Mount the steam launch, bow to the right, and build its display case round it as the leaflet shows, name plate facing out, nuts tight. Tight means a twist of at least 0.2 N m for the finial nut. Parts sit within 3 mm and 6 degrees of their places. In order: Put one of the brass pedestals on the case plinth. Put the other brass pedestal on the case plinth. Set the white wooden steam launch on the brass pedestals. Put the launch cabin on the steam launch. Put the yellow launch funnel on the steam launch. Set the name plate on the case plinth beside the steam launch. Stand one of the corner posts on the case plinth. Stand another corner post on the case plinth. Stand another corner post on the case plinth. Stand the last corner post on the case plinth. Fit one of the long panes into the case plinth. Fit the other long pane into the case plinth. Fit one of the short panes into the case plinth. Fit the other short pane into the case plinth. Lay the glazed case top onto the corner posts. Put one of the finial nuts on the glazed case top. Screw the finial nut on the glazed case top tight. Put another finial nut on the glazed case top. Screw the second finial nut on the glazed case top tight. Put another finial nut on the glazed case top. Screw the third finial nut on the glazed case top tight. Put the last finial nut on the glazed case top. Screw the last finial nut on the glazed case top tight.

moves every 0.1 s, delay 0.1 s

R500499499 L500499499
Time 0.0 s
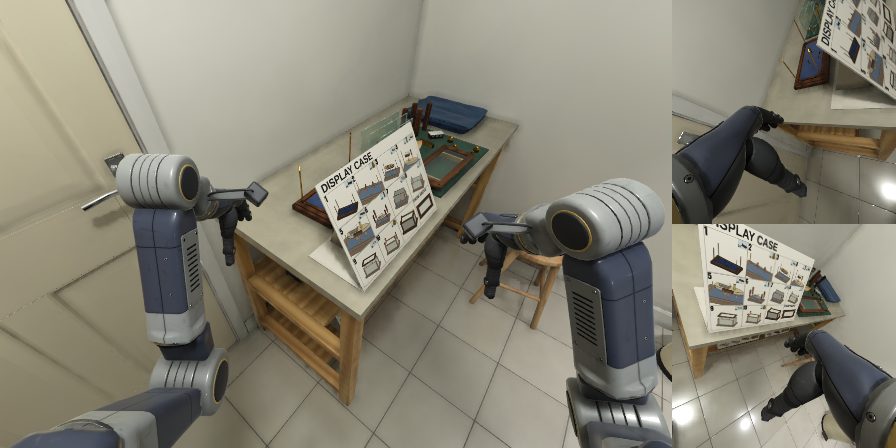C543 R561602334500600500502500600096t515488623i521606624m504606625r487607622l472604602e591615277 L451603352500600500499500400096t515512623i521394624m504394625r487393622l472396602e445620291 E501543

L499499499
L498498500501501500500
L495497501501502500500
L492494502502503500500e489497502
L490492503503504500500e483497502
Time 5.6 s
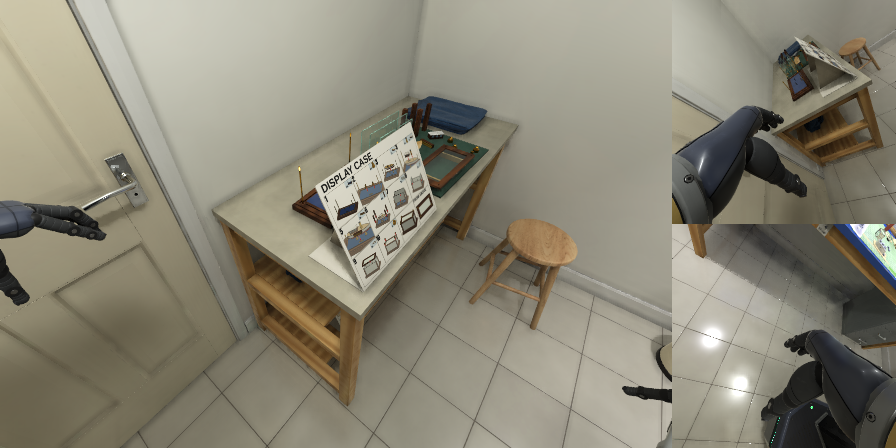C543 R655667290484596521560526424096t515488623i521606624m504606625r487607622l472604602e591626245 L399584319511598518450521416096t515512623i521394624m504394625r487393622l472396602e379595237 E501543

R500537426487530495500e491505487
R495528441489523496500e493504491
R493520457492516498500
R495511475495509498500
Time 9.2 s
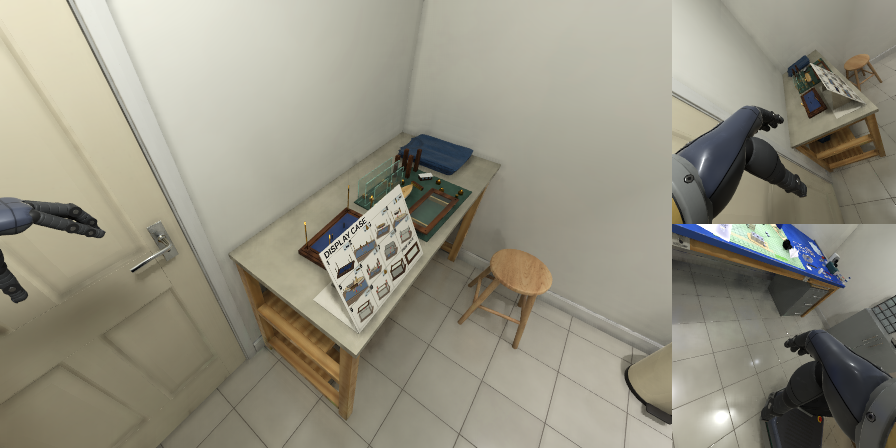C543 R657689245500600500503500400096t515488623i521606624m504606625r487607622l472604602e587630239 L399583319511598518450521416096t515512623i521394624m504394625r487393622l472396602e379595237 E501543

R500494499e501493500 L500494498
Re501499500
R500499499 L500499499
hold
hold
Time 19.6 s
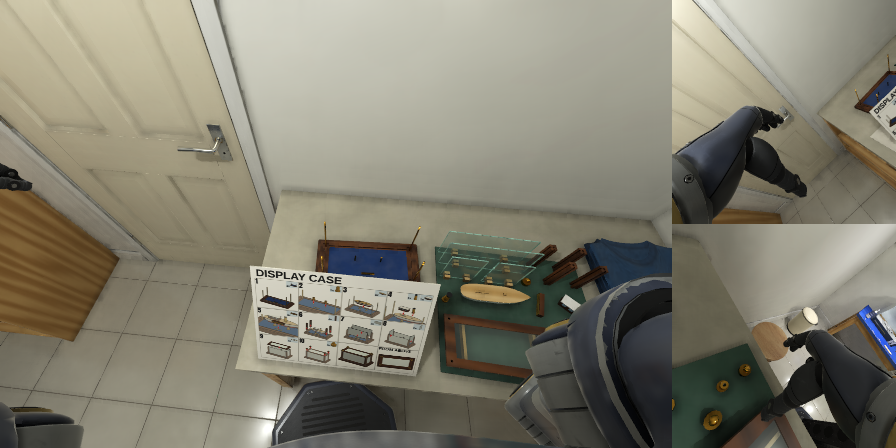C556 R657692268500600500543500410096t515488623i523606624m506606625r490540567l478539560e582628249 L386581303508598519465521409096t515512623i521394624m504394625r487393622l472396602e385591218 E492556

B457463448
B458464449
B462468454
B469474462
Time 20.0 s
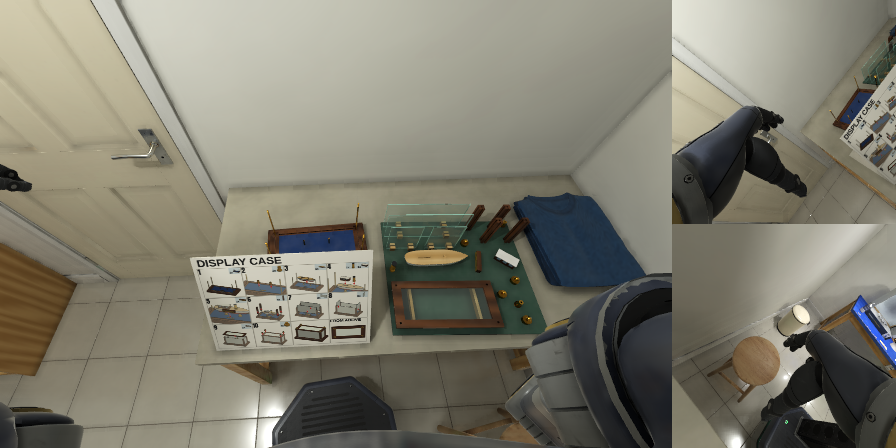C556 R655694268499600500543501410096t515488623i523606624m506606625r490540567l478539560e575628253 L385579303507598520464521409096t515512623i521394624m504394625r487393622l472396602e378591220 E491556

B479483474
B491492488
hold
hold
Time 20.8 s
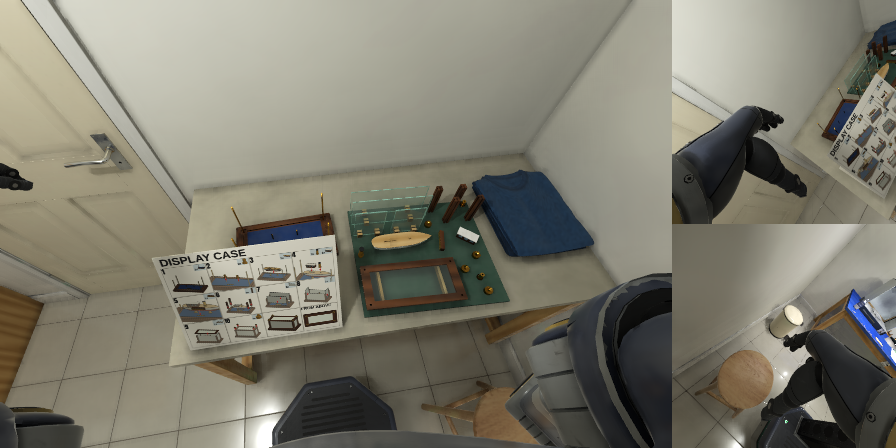C556 R656693268500600500543500410096t515488623i523606624m506606625r490540567l478539560e578628252 L386580304508598519464521409096t515512623i521394624m504394625r487393622l472396602e381591219 E492556

hold
hold
hold
R496500506500497500500
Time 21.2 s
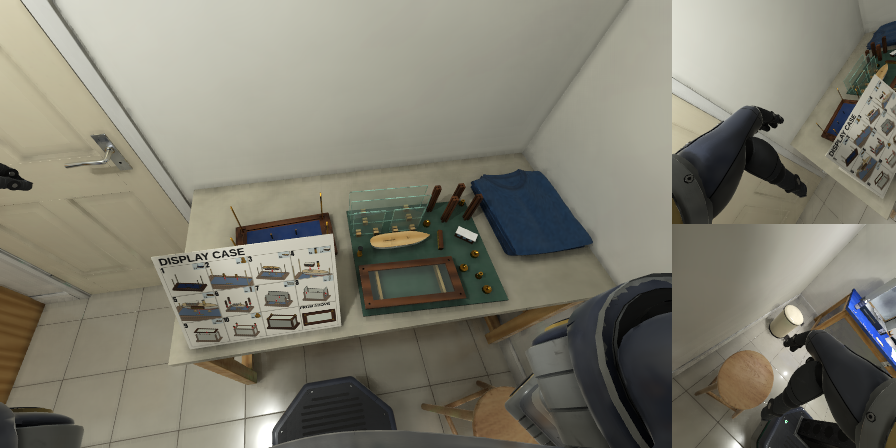C556 R655694269500600500543500410096t515488623i523606624m506606625r490540567l478539560e577628254 L386580304508598520464521409096t515512623i521394624m504394625r487393622l472396602e380591220 E491556

R492501514500493500500t500504501i500493501m500496500
R486501525500488500500t500512501i500485501m500488500
R480501535499483501500i501486501m500488500
R476501544499478501500t500512500i501489500m500488500
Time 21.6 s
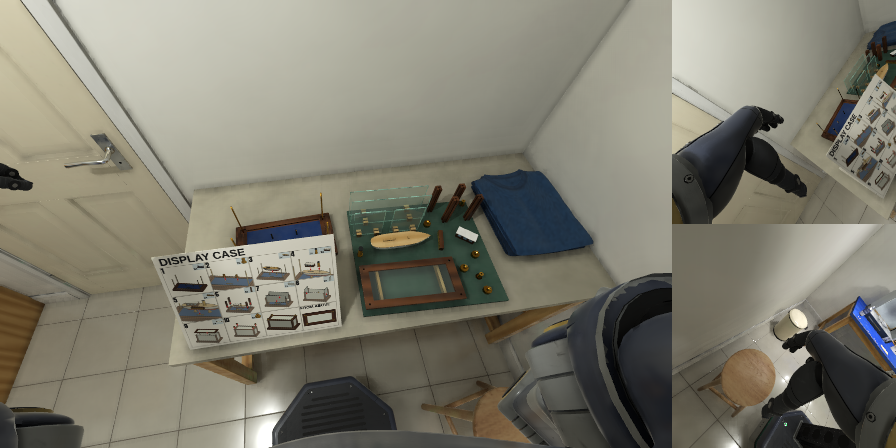C556 R652694275500600500552500415091t515493624i523597626m506601625r490540567l478539560e574629254 L386580304508598520464521409096t515512623i521394624m504394625r487393622l472396602e380591220 E491556

R474502549499476501500t500512500i500489500m500488500
R473502550499474501500t500513500i500489500m500488500
R473502550499473501500t500513500i500489500m500488500e494502500
R472504548500473500500t500511500i500488500m500488500e496501500
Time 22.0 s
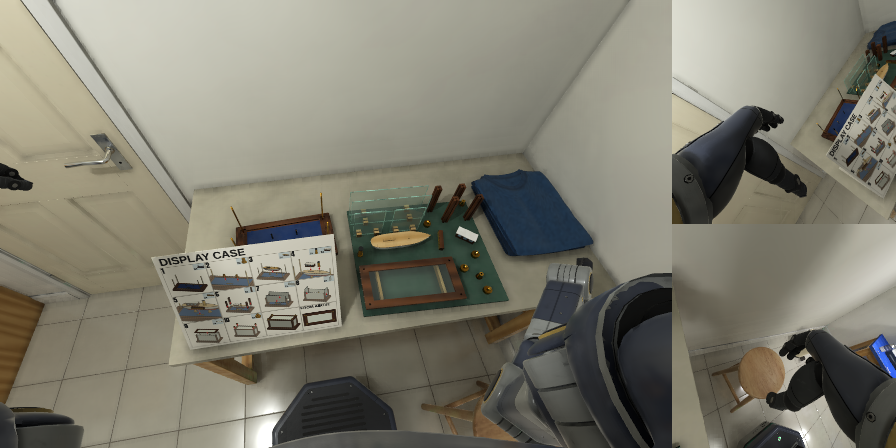C556 R640694296499600497579499439059t515509624i524581626m506584625r490540567l478539560e569631255 L386580304508598520464521409096t515512623i521394624m504394625r487393622l472396602e380591219 E491556

R472505547501473500500t500510500i500494500m500488500
R471507547502474500500t500508500i500494500m500495500
R469509547502475500500t500502500m500496500
R469510545502477501500t500503500
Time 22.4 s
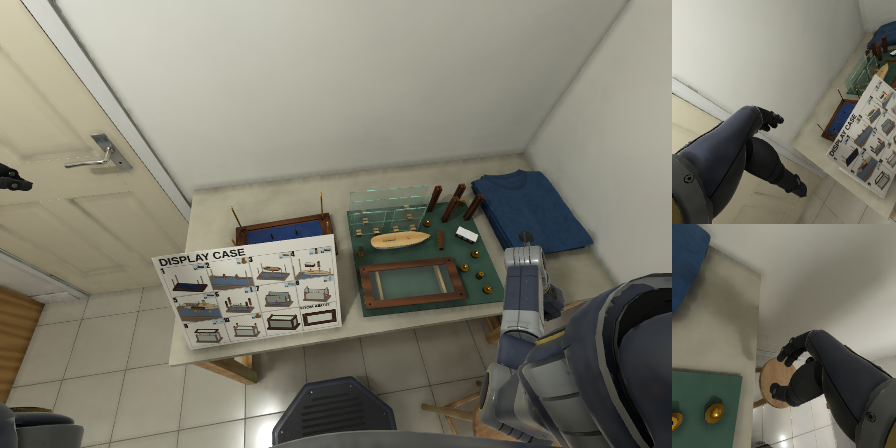C556 R627697318500600497597499476034t515522624i524571626m506571625r490540567l478539560e567631256 L386580304508598520464521409096t515512623i521394624m504394625r487393622l472396602e380591220 E491556

R470511543502478501500t500506499i499496499m500495499r500500499l501500499
R474511538502481500500t500502500i500500499m501499500l501500500
R479509531502485500500i500501500e510496512
R485506521501490501500
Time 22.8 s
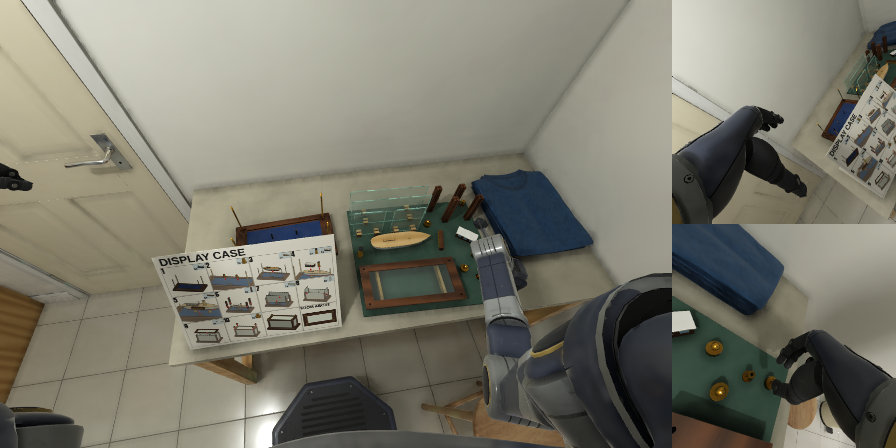C556 R614702338501600499600500510025t515527624i523566625m506567625r490540566l479539559e570630261 L386580304508598520464521409096t515512623i521394624m504394625r487393622l472396602e380591219 E491556

R492503511501495501500
R497501505501498500500
hold
hold
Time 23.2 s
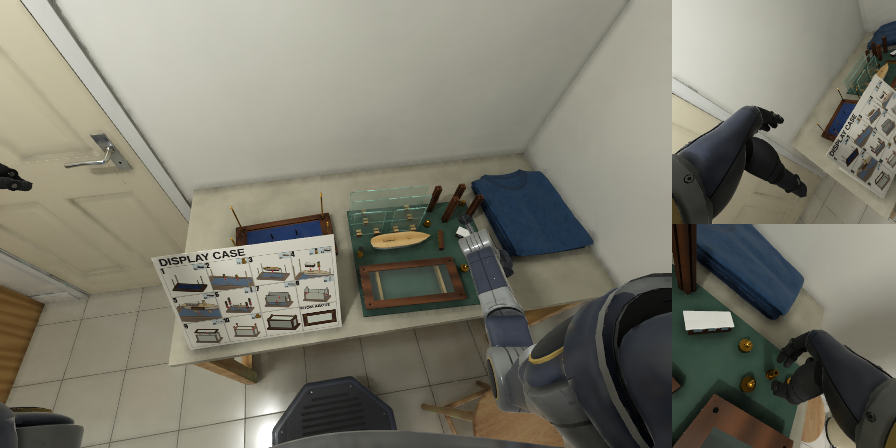C556 R609704344500600500598500520028t515525624i524569625m507568625r490540566l479539560e572629264 L386580304508598520464521409096t515512623i521394624m504394625r487393622l472396602e380591219 E491556

hold
R501503498
R502506498
R503509498
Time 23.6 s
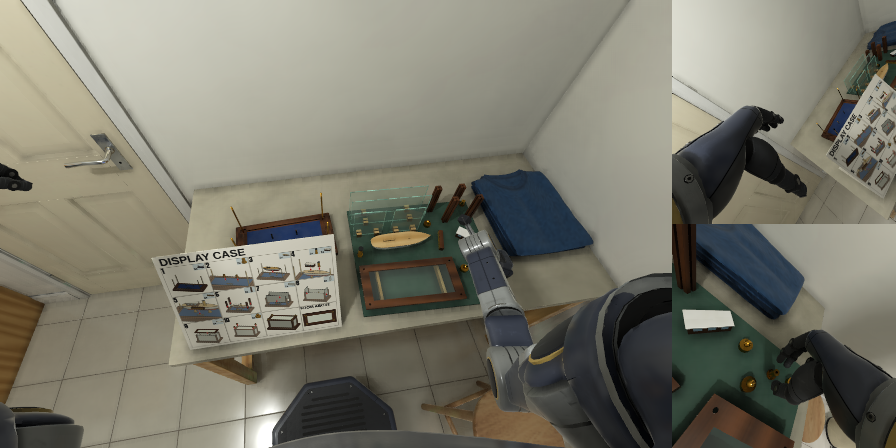C556 R609705344500600500598500520028t515525624i524568625m507568625r490540566l479539560e572629264 L386580304508598520464521409096t515512623i521394624m504394625r487393622l472396602e380591219 E491556

R503511498
R502511499
R502509499
R501506499
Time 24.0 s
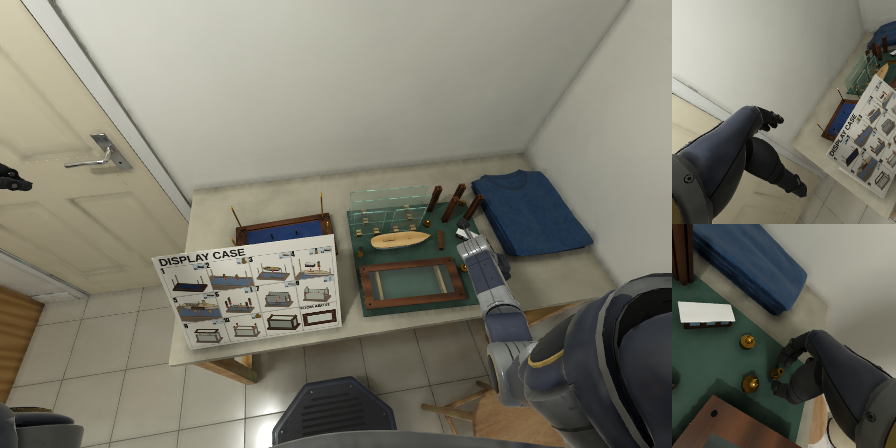C556 R610710344500600500598500520028t515525624i524568625m507568625r490540566l479539560e572628265 L386580304508598520464521409096t515512623i521394624m504394625r487393622l472396602e380591219 E491556

R501503499
hold
R500500499500500501500
Rt500504500i500496500m500496500
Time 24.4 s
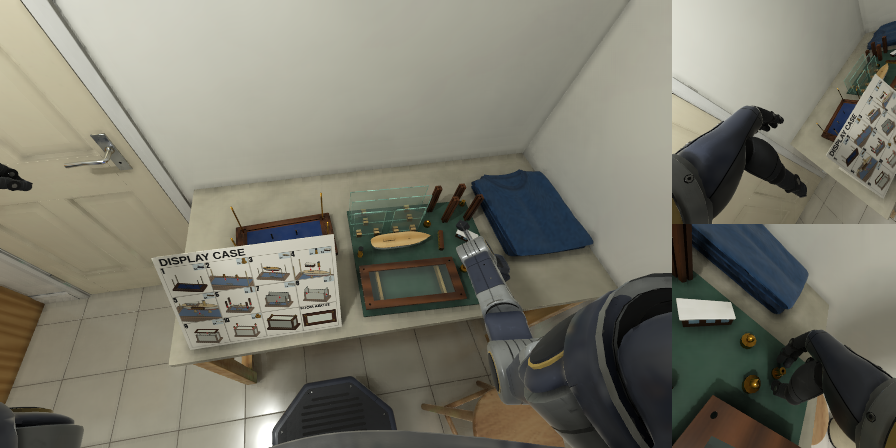C556 R610711344500600500598500520028t515525624i524568625m507568625r490540566l479539560e573628266 L386580304508598520464521409096t515512623i521394624m504394625r487393622l472396602e380591219 E491556

Rt500505500i500495500m500495500
Rt500505500i500495500m500495500
Rt500504500i500495500m500495500
Rt500504500i500495500m500495500
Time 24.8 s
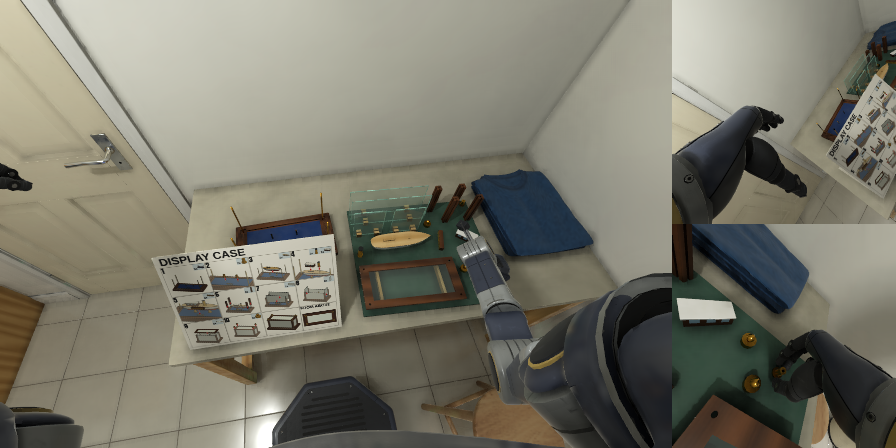C556 R610711344499600500598501520019t515530624i524564626m507564625r490540566l479539560e573628266 L386580304508598520464521409096t515512623i521394624m504394625r487393622l472396602e380591219 E491556

Rt500504500i500494500m500494500
Rt500504500i500494500m500494500
Rt500504500i500494500m500494500
Rt499500500i500494500m499499500
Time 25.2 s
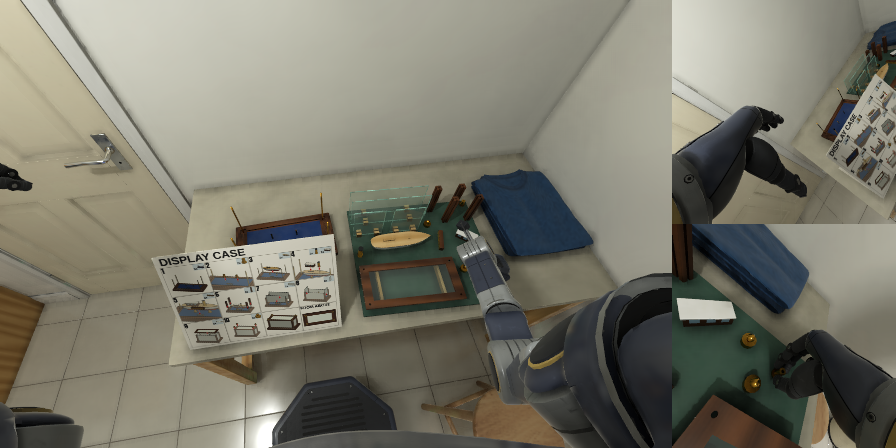C556 R610711344499600500598501520008t515534625i524557626m507557626r490540566l479539560e573628266 L386580304508598520464521409096t515512623i521394624m504394625r487393622l472396602e380591219 E491556

Rt500503499i499498499m499498499
Rt500507498i499498499m499497498r500500498l500500498
Ri499500499r500500497
Rt500505499m500498499r500500497l500500497
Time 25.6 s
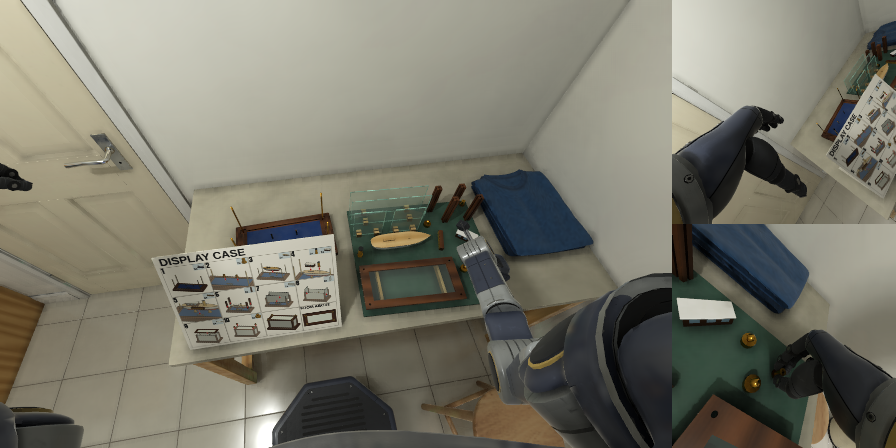C556 R610711344499600500598501520004t515535624i524554626m506555625r490540565l479539558e573628266 L386580304508598520464521409096t515512623i521394624m504394625r487393622l472396602e380591219 E491556

R501499499i500498499r500500497
R501498499t500503499r500501498l500501498
R500495499
R500492499
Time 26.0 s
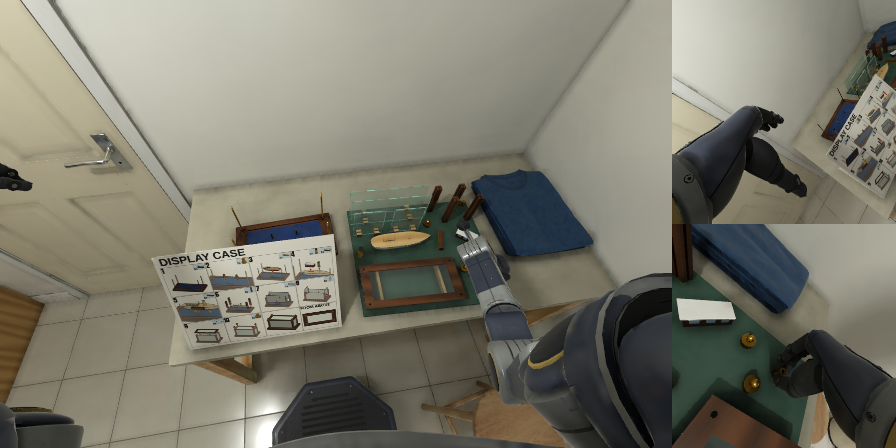C556 R610711344499600500598501520004t515536624i524555626m506555625r490540562l478540556e573628266 L386580304508598520464521409096t515512623i521394624m504394625r487393622l472396602e380591219 E491556

R501490499
R501488499
R500490499
R500494500t500504499i499498499r500501499l501500499
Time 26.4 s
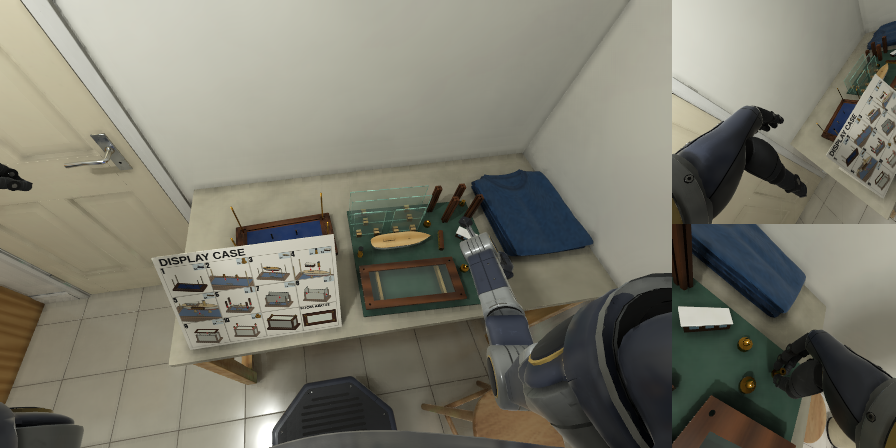C556 R610706344499600500598501520004t515536624i524555625m506555625r490541561l478540555e572629264 L386580304508598520464521409096t515512623i521394624m504394625r487393622l472396602e380591219 E491556

R501497500
Rt499505499
Rr500500499
R500499499m500497499
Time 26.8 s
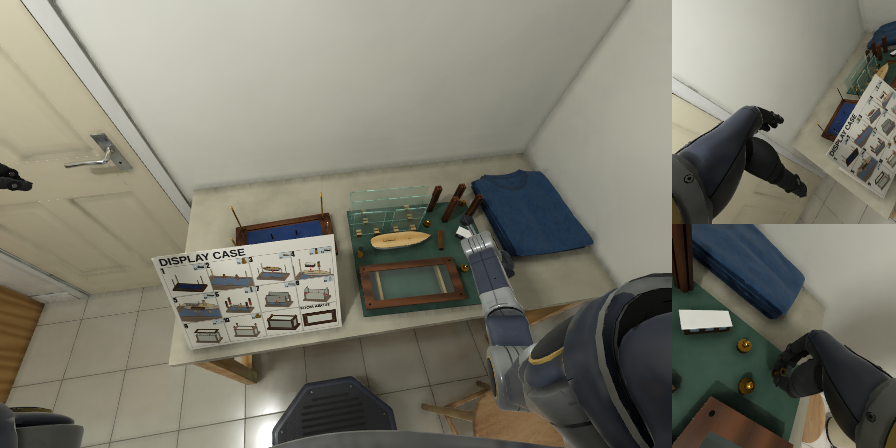C556 R610705344499600500598501520004t515536624i524555625m506555625r490542560l479540554e572629264 L386580304508598520464521409096t515512623i521394624m504394625r487393622l472396602e380591219 E491556

hold
R500499499t500505498
R500494499
R500486499
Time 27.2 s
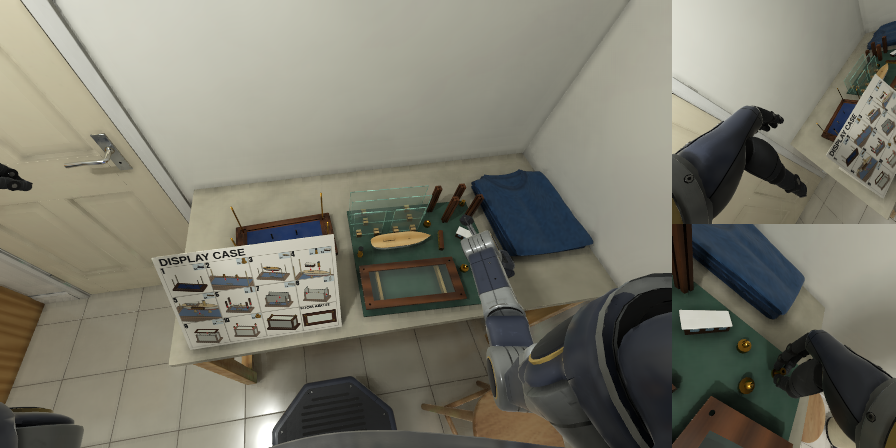C556 R610704344499600500598501520004t515536624i524555625m506555626r490541560l479540554e572629264 L386580304508598520464521409096t515512623i521394624m504394625r487393622l472396602e380591219 E491556

R501474499
R501463499e500501493
R501455499e501500494
R501449499e502500497
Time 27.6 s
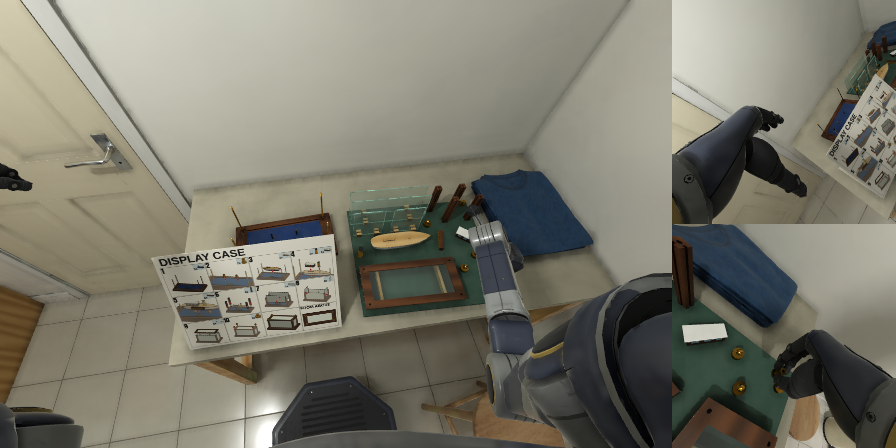C556 R610691344499600500598500520004t515536624i524555625m506555626r490541560l479540554e571630261 L386580304508598520464521409096t515512623i521394624m504394625r487393622l472396602e380591219 E491556

R501447499e504499500
R501446499e508497504
R501446500e512495508
R501446500e515494511
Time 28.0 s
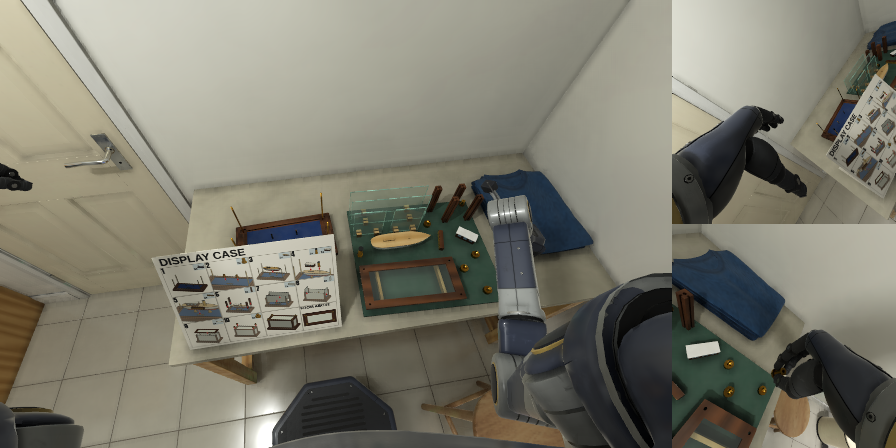C556 R610670344500600500598500520004t515536624i524555625m506555626r490541560l479540554e572629260 L386580304508598520464521409096t515512623i521394624m504394625r487393622l472396602e380591219 E491556

R501446500e518491514
R501447499e520489516
R501451499e520488517
R500457500e519487518
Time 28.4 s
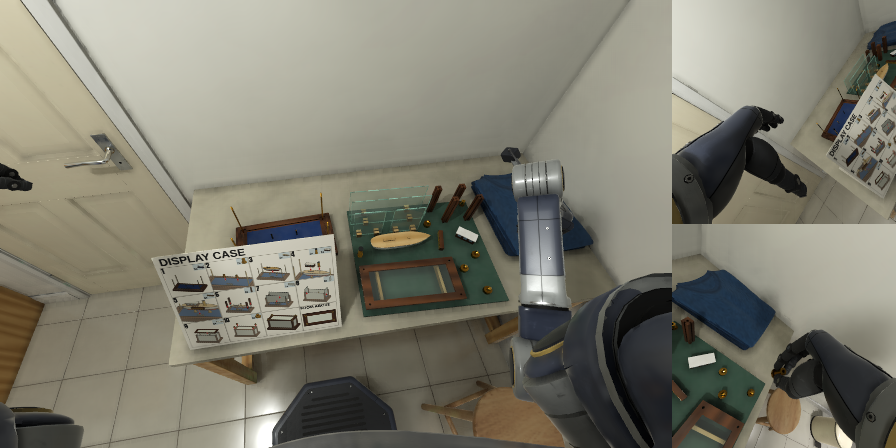C556 R610646344500600500598500520004t515536624i524555625m506555626r490541560l479540554e579626266 L386580304508598520464521409096t515512623i521394624m504394625r487393622l472396602e380591219 E491556

R501468500
R501480499
R500490499
hold
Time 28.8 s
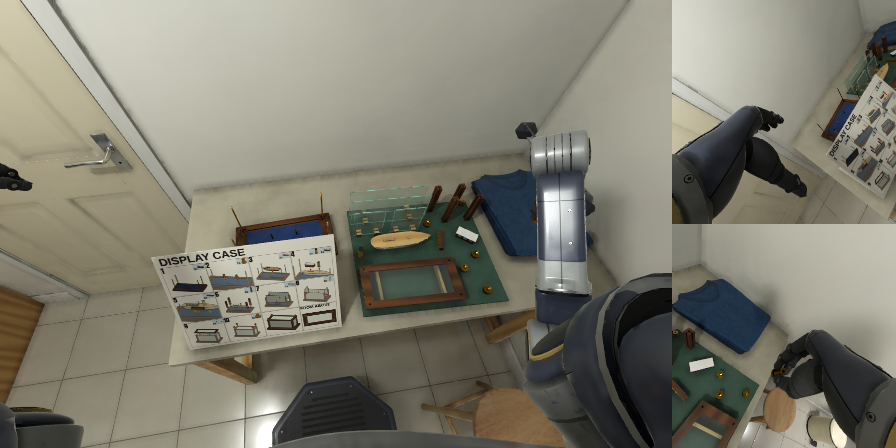C556 R610631344499600500598501520004t515536624i524555625m506555626r490541560l479540554e585621271 L386580304508598520464521409096t515512623i521394624m504394625r487393622l472396602e380591219 E491556

hold
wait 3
R502500499
hold
hold
